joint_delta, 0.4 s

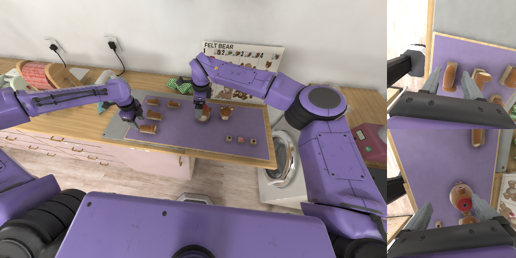R joints 98 8 80 71 69 101 -60, 542 22 131, 0 0 -100, 100 1 0, 94. L joints 128 62 38 113 -57 -81 -29, 460 314 78, 0 1 -100, 100 -5 0, 50. Torso joints 787. Base. Head 6 58. Camera 119 7 616, 53 5 -85, 10 -99 0

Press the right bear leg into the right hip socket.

R500499496475505501466500 L500499500499500500500500 B500500500 E500500
